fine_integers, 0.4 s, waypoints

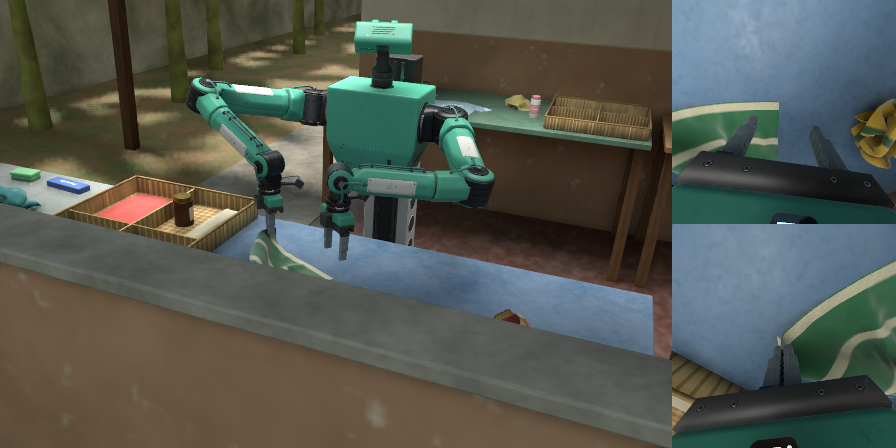R 542 -159 70, 0 0 -100, 66 75 0, 3. L 635 97 100, 3 -2 -100, 60 80 0, 73. Base. Camera 2099 734 903, -84 -36 -41, -41 91 2
54241,-15856,6997,11149,29361,60,255,63491,9733,9999,9884,29408,-160,7337,0,0,0

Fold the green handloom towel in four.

54243,-15877,7000,11147,29362,43,320,61973,5567,5911,8102,30369,19,6437,-2,8,0
